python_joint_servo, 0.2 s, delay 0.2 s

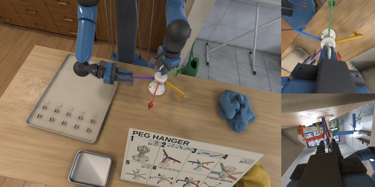R joints 17 2 66 81 -87 68, 457 -100 918, 27 95 -17, -96 27 0, 25. L joints -23 17 94 0 -110 127, 497 42 987, 0 0 -100, 97 24 0, 11. Torso joints 806. Camera 852 -205 1556, -41 19 -89, 24 97 9
right.servo_j([0.296, 0.035, 1.152, 1.410, -1.526, 1.190])
right.gripper.move(0.025)
left.servo_j([-0.394, 0.295, 1.634, 0.000, -1.928, 2.211])
left.gripper.move(0.011)
torso.move(0.806)

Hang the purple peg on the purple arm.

right.servo_j([0.296, 0.035, 1.153, 1.409, -1.526, 1.191])
left.servo_j([-0.393, 0.295, 1.637, 0.001, -1.932, 2.211])
left.gripper.move(0.040)
